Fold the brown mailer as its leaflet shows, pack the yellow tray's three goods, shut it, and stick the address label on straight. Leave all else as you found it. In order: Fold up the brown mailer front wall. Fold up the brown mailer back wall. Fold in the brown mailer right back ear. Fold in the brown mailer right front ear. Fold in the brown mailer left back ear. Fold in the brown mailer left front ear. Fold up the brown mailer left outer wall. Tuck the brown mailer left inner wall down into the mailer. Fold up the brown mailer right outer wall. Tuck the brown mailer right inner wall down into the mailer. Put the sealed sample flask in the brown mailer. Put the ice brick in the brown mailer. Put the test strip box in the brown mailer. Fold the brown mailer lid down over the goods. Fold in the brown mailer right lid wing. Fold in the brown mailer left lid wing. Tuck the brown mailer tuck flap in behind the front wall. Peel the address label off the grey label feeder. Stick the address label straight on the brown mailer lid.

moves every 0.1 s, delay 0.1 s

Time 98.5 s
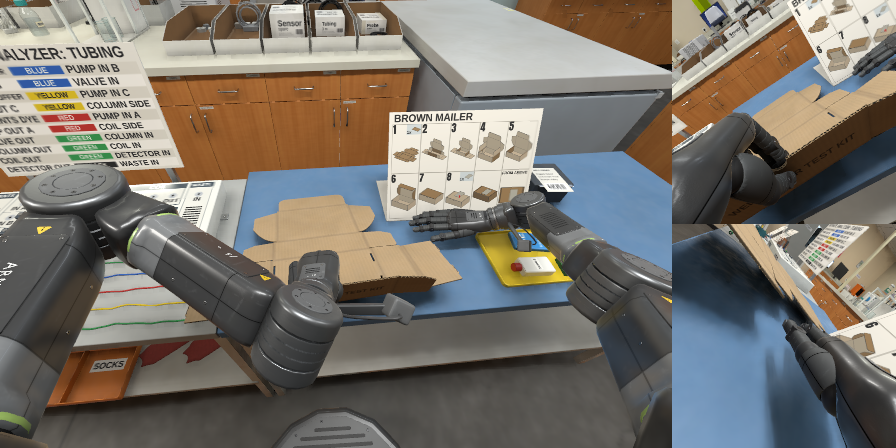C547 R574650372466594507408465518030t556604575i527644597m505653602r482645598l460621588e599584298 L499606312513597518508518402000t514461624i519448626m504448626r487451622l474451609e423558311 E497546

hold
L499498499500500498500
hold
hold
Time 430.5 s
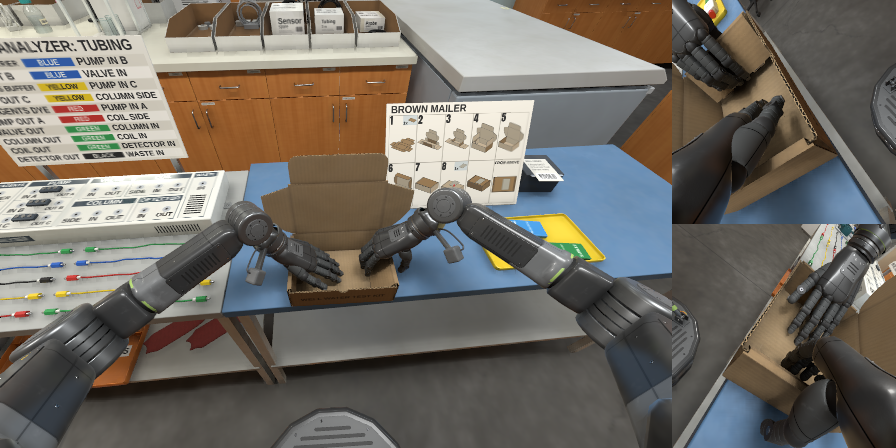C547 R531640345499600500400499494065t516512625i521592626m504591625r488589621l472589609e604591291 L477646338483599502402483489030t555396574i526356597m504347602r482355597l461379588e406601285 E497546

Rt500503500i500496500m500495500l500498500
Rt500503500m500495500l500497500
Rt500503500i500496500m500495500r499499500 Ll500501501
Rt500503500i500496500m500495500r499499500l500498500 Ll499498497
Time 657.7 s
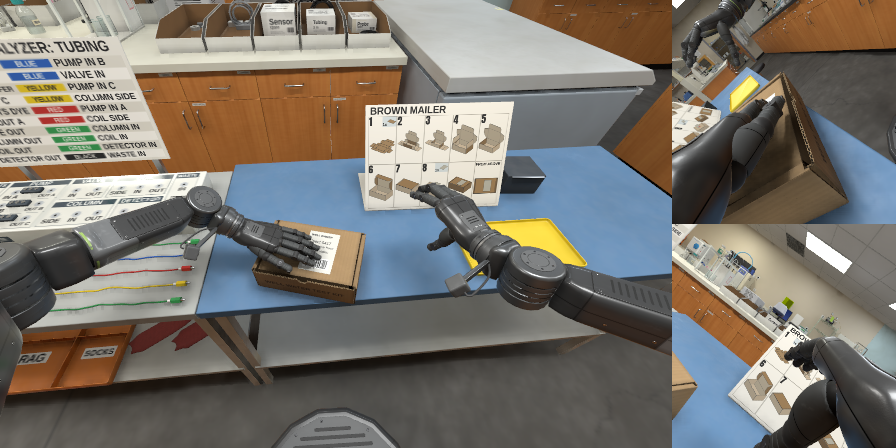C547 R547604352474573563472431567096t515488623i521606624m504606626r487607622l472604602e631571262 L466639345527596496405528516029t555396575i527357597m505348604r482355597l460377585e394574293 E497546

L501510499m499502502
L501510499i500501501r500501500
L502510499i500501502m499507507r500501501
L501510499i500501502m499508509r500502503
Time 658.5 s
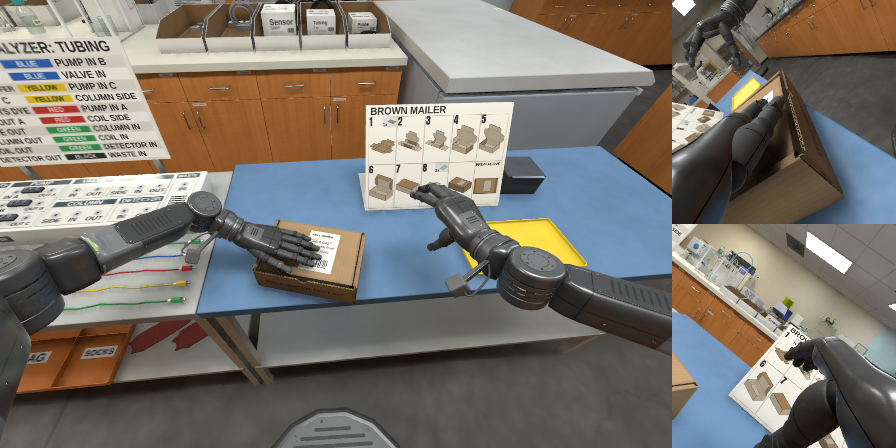C547 R547604352474573563472431567096t515488623i521606624m504606626r487607622l472604602e631571262 L466641346531595497406531516031t555396575i527355596m505345600r482354595l460377585e395577292 E497546

L501499498i500503503m498510509
L500495499m499507505r500503504e499488505
L499491500m499506504r500503503
L496490500m499506504
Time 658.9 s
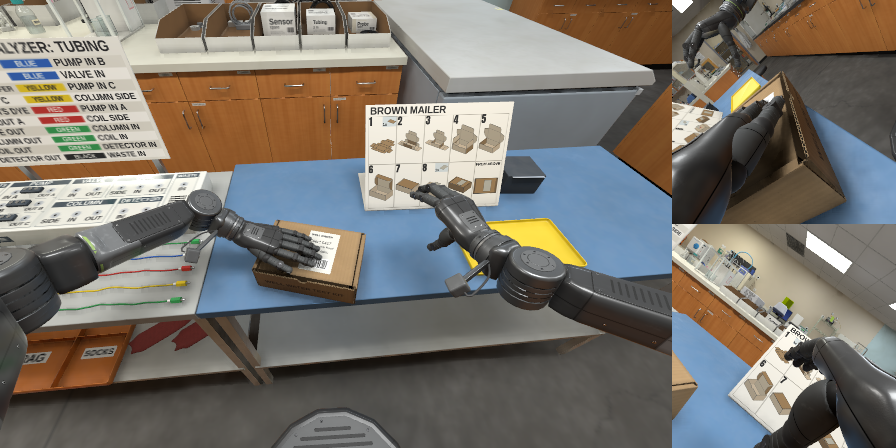C547 R547604351474573563472431567096t515488623i521606624m504606626r487607622l472604602e631571262 L466640345529596496406529516028t555396575i527358598m504348602r482356598l460377585e394574293 E497546

L493490501i500499499r500501500
L491493501m500501502r500498498
L490497502i500499498m501497499
L490501502i500499499m501496499r500498498
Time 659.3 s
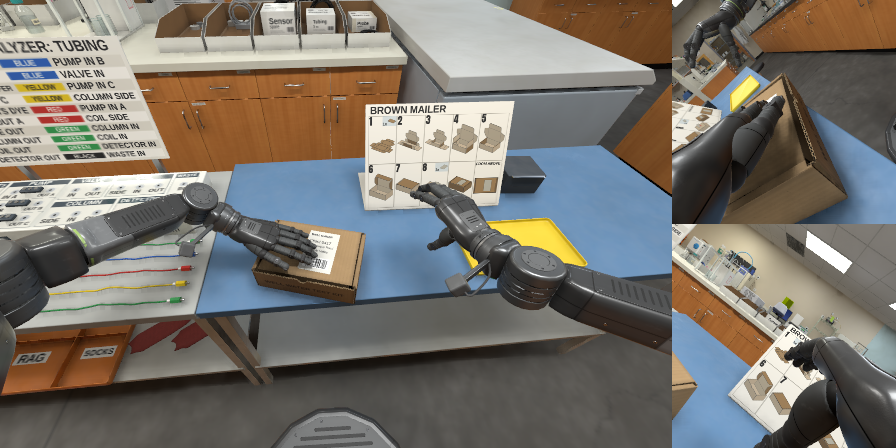C547 R547604351474573563472431567096t515488623i521606624m504606626r487607622l472604602e631571262 L464637345526596496405527516026t555396575i527357598m503352605r482356598l460377585e393572292 E497546

L491505501m501497499
L494506501m500498498
L497506500m500498498
L499506499
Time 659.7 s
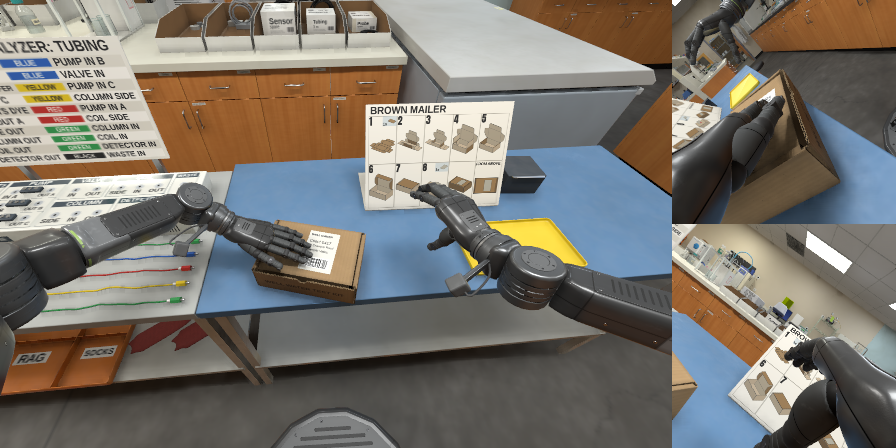C547 R547604351474573563472431567096t515488623i521606624m504606626r487607622l472604602e631571262 L461639346526596496405527516029t555396575i527356597m504347603r482355597l460377585e393573292 E497546

L499507499
L499507499
L499508499
L500509498r500502502
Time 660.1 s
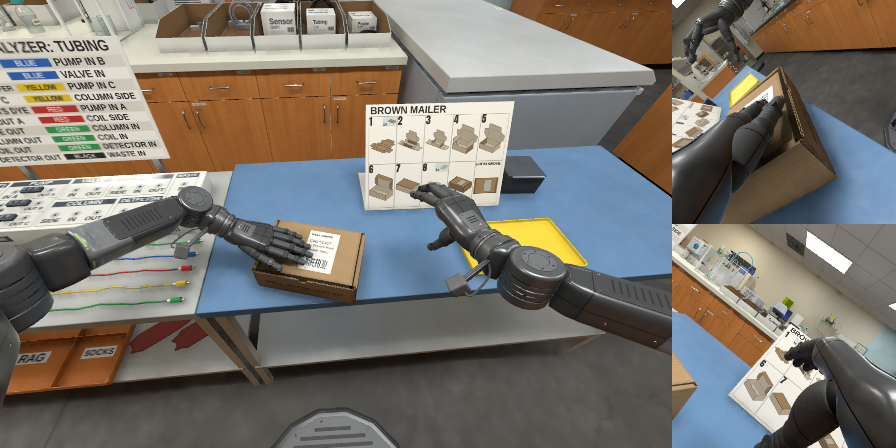C547 R547604351474573563472431567096t515488623i521606624m504606626r487607622l472604602e631571262 L461640346527596496405528516031t555396575i527356596m504344599r482354595l460377585e393574292 E497546

L500510498i500501501r500503503
Li500502503
Li500502503m500505506r501502503
Lr501505507
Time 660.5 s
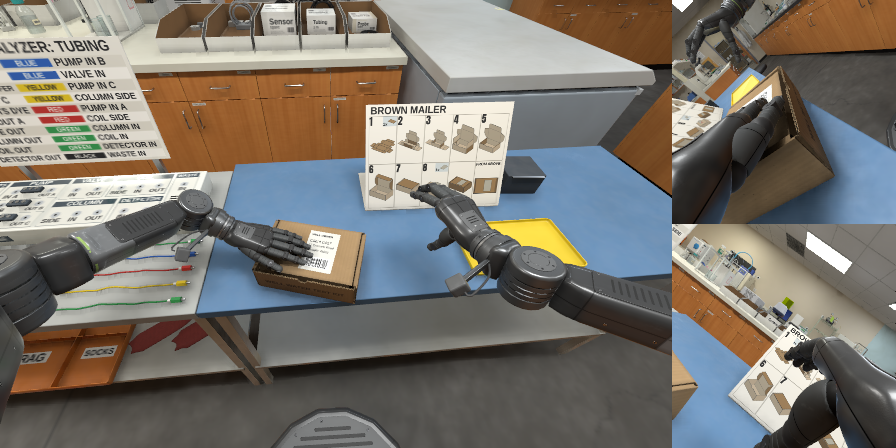C547 R547604352474573563472431567096t515488623i521606624m504606626r487607622l472604602e631571262 L461642346530595497406530516033t555396575i527354594m504342597r482352593l460377585e394576291 E497546

Lm501507508
Li500503503m501507509
Li500503503m500508509r501506507
Lm500509510
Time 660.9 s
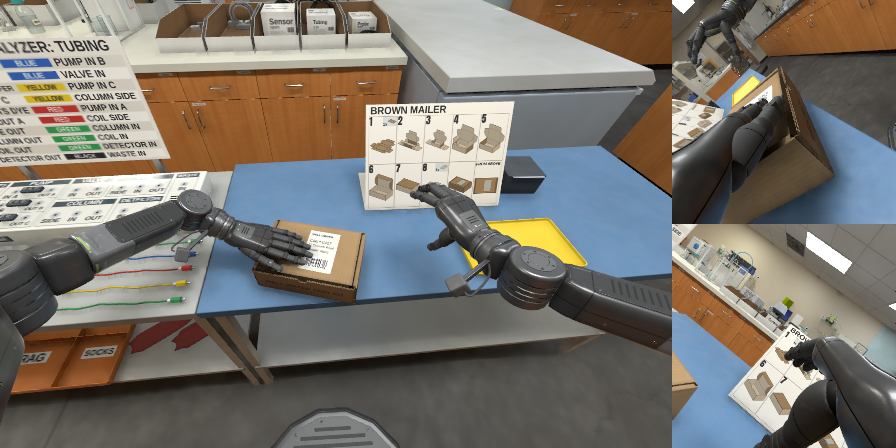C547 R547604352474573563472431567096t515488623i521606624m504606626r487607622l472604602e631571262 L461642346530595497406530516032t555396575i527354594m504343598r482353595l460377585e394576291 E497546

Li499505505m500510510r500506507
Lm500510510
hold
L498505499i499505504
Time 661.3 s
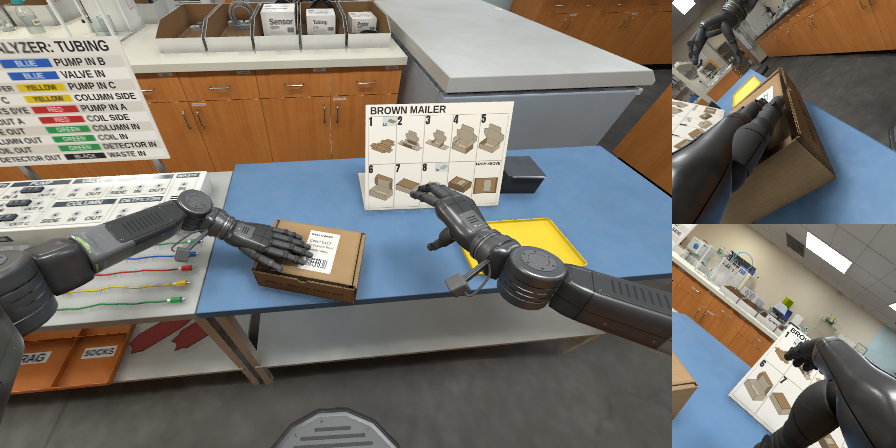C547 R547604352474573563472431567096t515488623i521606624m504606626r487607622l472604602e631571262 L461641347531595497406531516030t555396575i527356596m504345600r482354596l460377585e393576292 E497546

L498499499i500505505m500509510
L498494499m500509510
L498491501i500503503m500510510e499488504
L499492504i500503503m501508508r501504504e503490506
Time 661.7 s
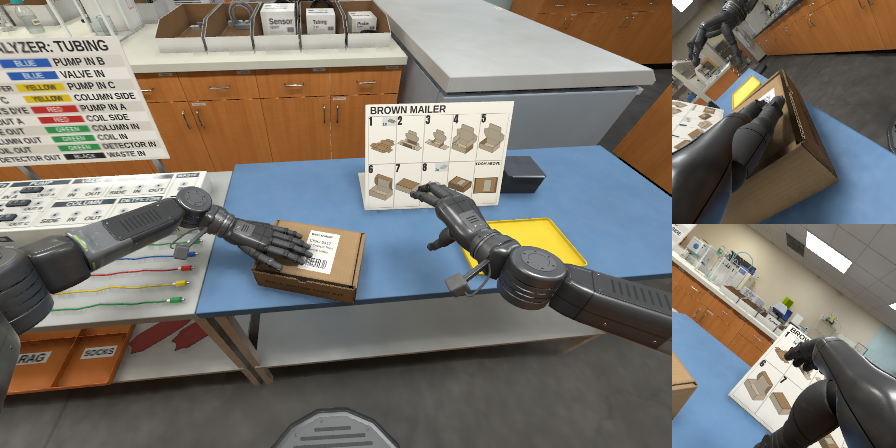C547 R547604351474573563472431567096t515488623i521606624m504606626r487607622l472604602e631571262 L461639346528596496405529516026t555396575i527361600m504349605r482358601l460377585e392574291 E497546

L502494509500500501500i500499500r501501501e508494509
L503496512i500498498m500504504r500497497e511499510
L503497514499500500500i500497497m499503503r499496495
L503498515i500497497
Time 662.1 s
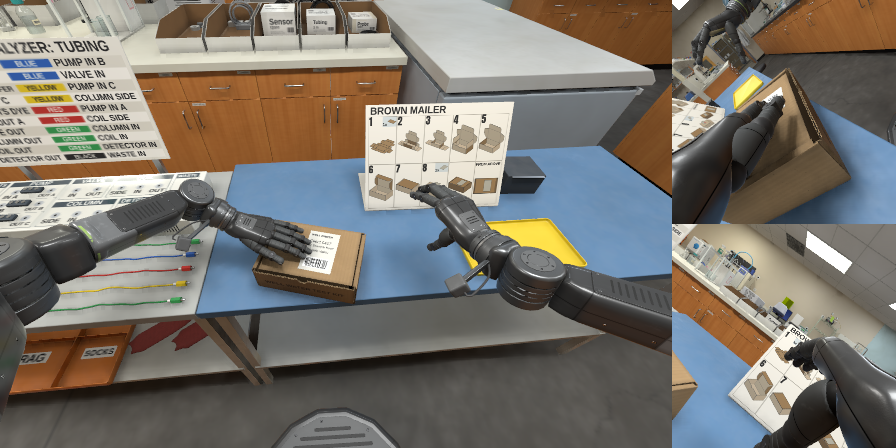C547 R547604351474573563472431567096t515488623i521606624m504606626r487607622l472604602e631571262 L462637350528596496405528516024t555396575i527360600m506354609r483357600l460377585e395573294 E497546

L503501514i500498499m498499499
L502503514i500498499m498497497r500499499
L502504513m498496496
L502505510m498498498
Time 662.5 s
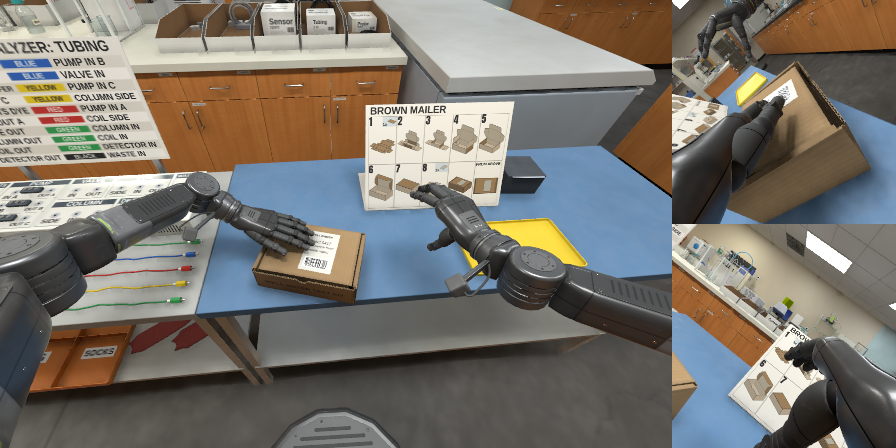C547 R547604351474573563472431567096t515488623i521606624m504606626r487607622l472604602e631571262 L463638356528596495406529516028t555396575i527356597m505351606r482355597l460377585e403574299 E497546

L501506504m498497498
L500506500i500500499m499498498
L499507499m499499499
L499507499i500500499m499499499
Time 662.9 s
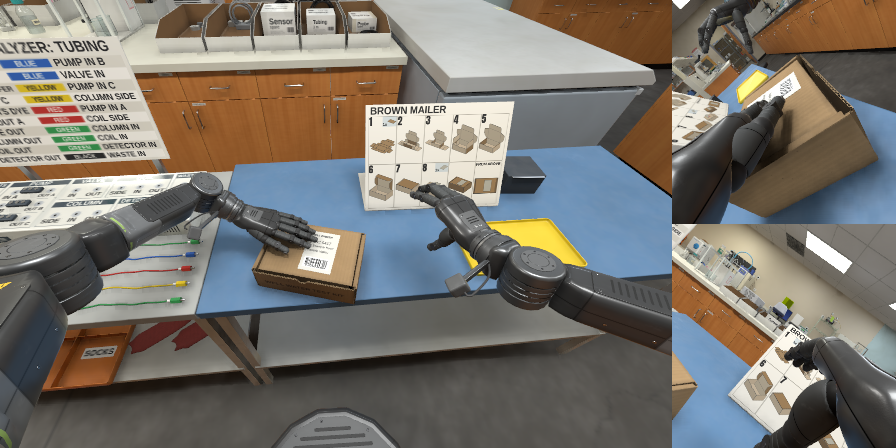C547 R547604351474573563472431567096t515488623i521606624m504606626r487607622l472604602e631571262 L463640358529596495406529516031t555396575i527356596m504345600r482354596l460377585e405576299 E497546

L499509499i500500501m499501501
L500508499m500503504
L500506499i500502503m500505505r501503504
Li500501502m500506506r500504505
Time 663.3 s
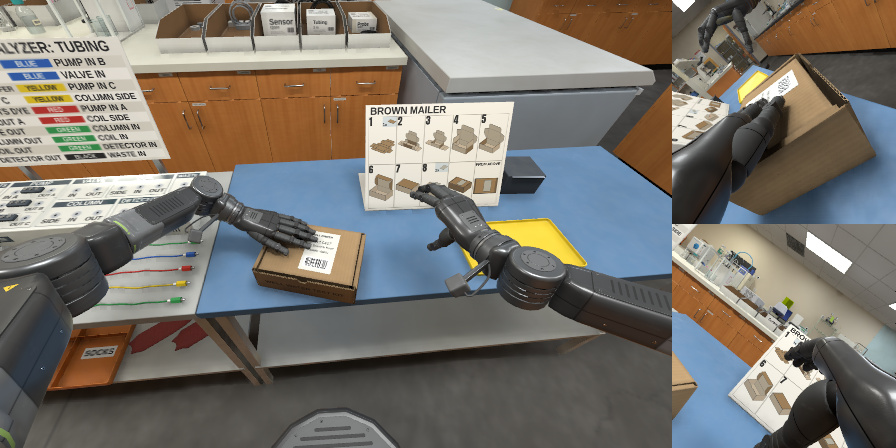C547 R547604352474573563472431567096t515488623i521606624m504606626r487607622l472604602e631571262 L463642358531595496406531516033t555396575i527354594m504343597r482352594l460377585e406577300 E497546

Li500502502m500506507r500505506
L499505500m500504505
L499505501i500503503m500506508r500505506
L499505504i500503503m500506507r500505506
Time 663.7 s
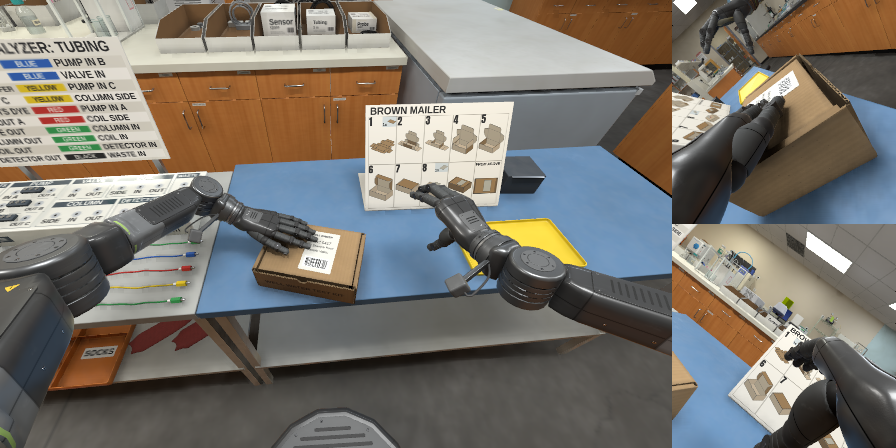C547 R547604352474573563472431567096t515488623i521606624m504606626r487607622l472604602e631571262 L463641358531595496406531516031t555396575i527355596m504344598r483353595l460377585e406577300 E497546

L498505506i499502502m500507508r500506506
L498505508i498503502
L497506509i498501500m498507507r498505505
L497507508i498501500m498507507r499505505
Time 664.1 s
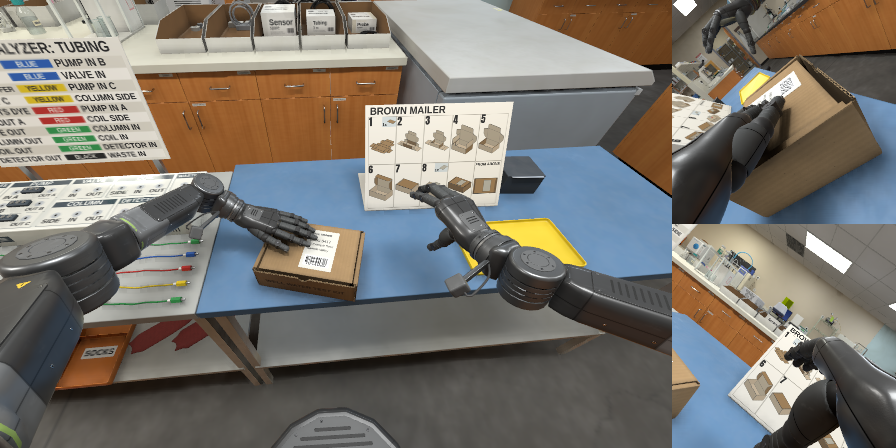C547 R547604352474573563472431567096t515488623i521606624m504606626r487607622l472604602e631571262 L463641361532595496407532517030t555396575i528357597m505346600r484355597l460377585e409578302 E497546

L497507508i498501499r498505506
L497507509i498500498r498506506
L498507508i498500498m498507508
L497506509i499501499m497507508r498506506
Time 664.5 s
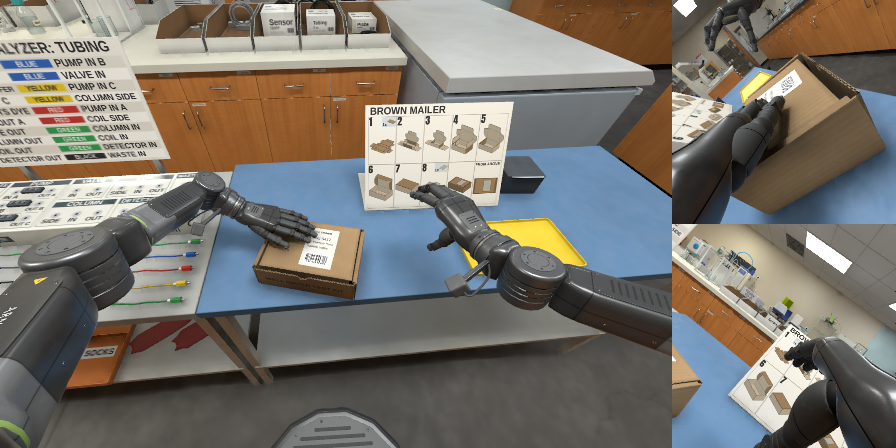C547 R547604352474573563472431567096t515488623i521606624m504606626r487607622l472604602e631571262 L463641364532595496407532517030t555396575i526356595m505345600r483355596l460377585e414578304 E497546

L497506509i499502500r498506507
L497506509i500501500m497509510
L498506507i500501501
Lm496509510r497507507
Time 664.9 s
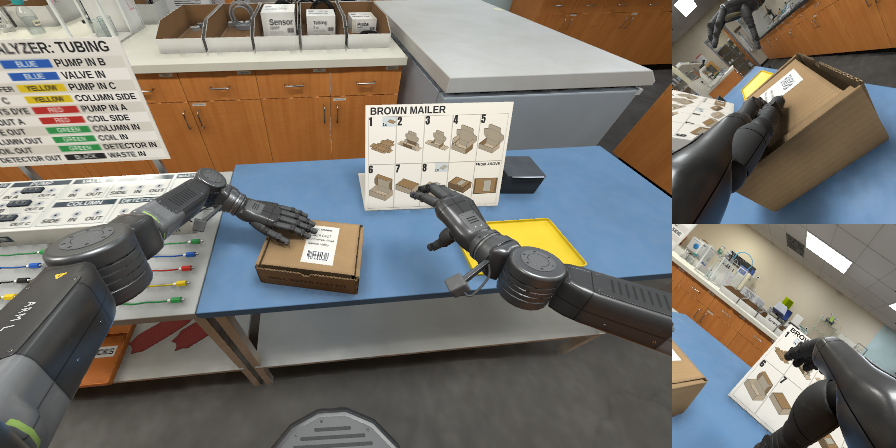C547 R547604352474573563472431567096t515488623i521606624m504606626r487607622l472604602e631571262 L463641366532595496407532517030t555396575i526357594m505345600r483354597l460377585e419578305 E497546

L498506502i501500502m497510511
hold
Li501500502r498507507
Li500501502m496509510
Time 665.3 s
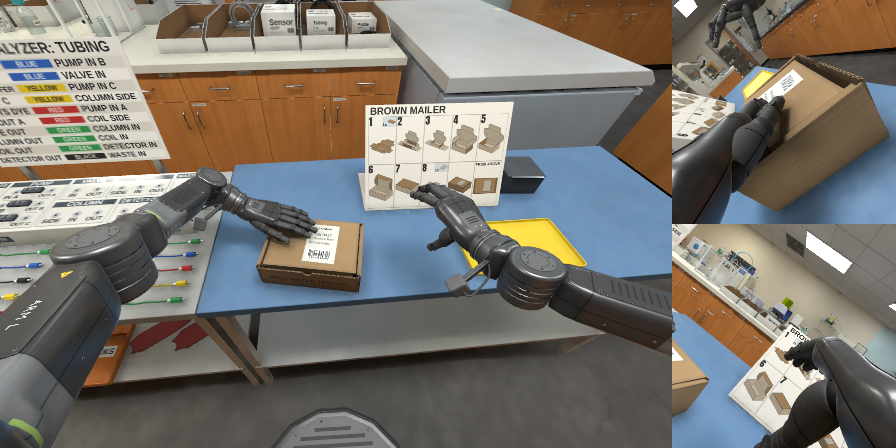C547 R547604352474573563472431567096t515488623i521606624m504606626r487607622l472604602e631571262 L463641366532595496407532517030t555396575i527356595m505345601r483355597l460377585e420578306 E497546

Li500500501
Li500502502m496509509
Li500501502
Lr497506507
Li500501502m496510510
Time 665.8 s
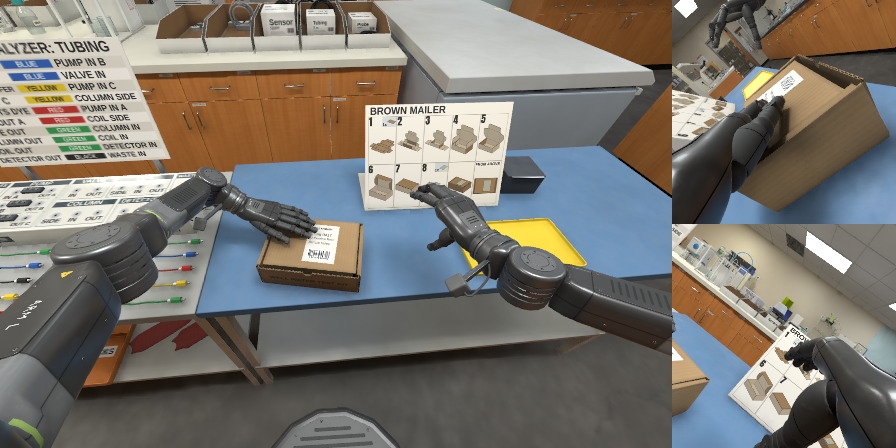C547 R547604352474573563472431567096t515488623i521606624m504606626r487607622l472604602e631571262 L463641366532595496407532517030t555396575i527356597m505346601r482355597l460377585e420578306 E497546

Li500501501m496511510
Lm496511511
Lr498507507
Lr498507507
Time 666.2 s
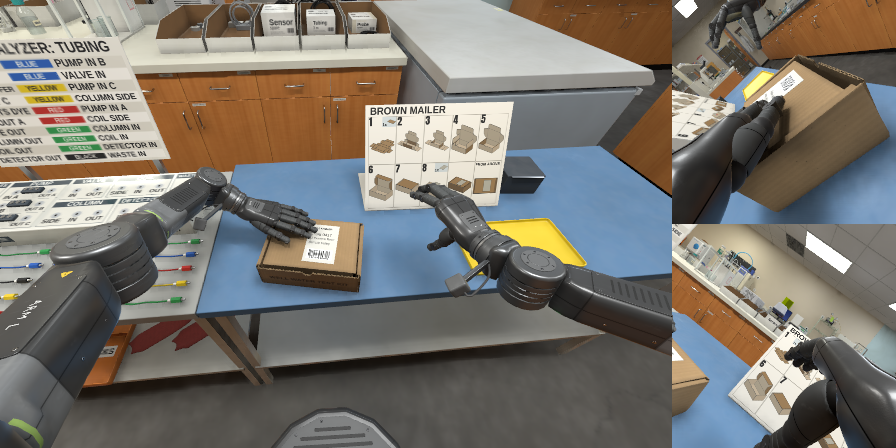C547 R547604352474573563472431567096t515488623i521606624m504606626r487607622l472604602e631571262 L463641366532595496407532518030t555396575i527357597m504346601r482356598l460377585e420578306 E497546

Li500501501m496511511
Lr498505505
hold
Li501501501
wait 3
Lm496512511
hold
Li500501501
Lr498505505
Lm496512512
hold
Lr498505504
hold
hold
Lr498506506
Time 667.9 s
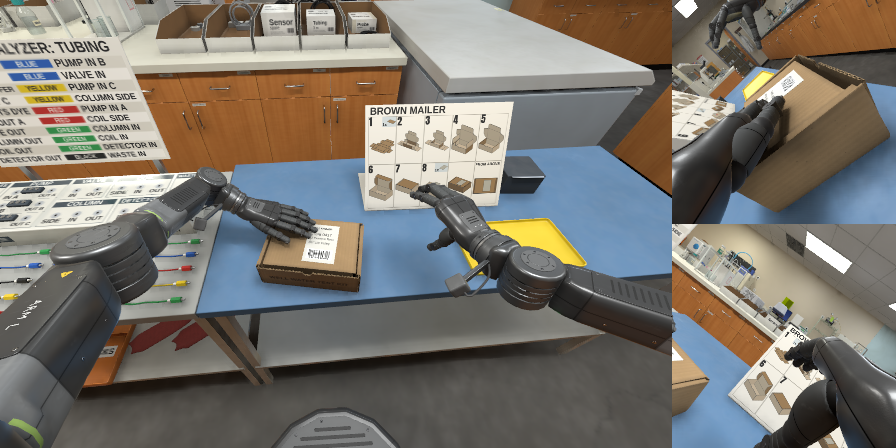C547 R547604352474573563472431567096t515488623i521606624m504606626r487607622l472604602e631571262 L463641366532595496407532517030t555396575i527357597m504346601r482356598l460377585e420578306 E497546

hold
Lr499506506
L496507502
L496503502r499506506
L497500502
L496497501m496512512r499506506
L496496501i500499500
L497494501m497510509r500503504
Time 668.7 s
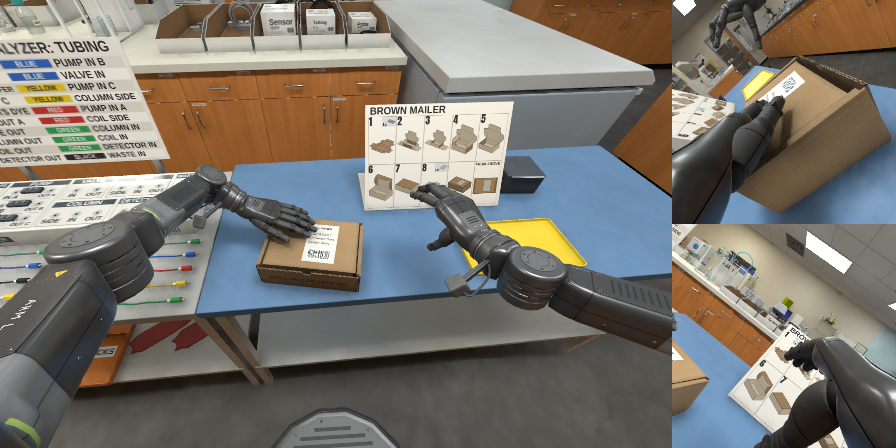C547 R547604352474573563472431567096t515488623i521606624m504606626r487607622l472604602e631571262 L463639366531595496407531517028t555396575i527357598m504349605r482359600l460377585e418577306 E497546

L498493501500499503500m498510509r500501502
L497489499i500500499m499506505r500499500
L496485497i500499498m500503503r501495495
L493477494i500500499m501500500r501495494
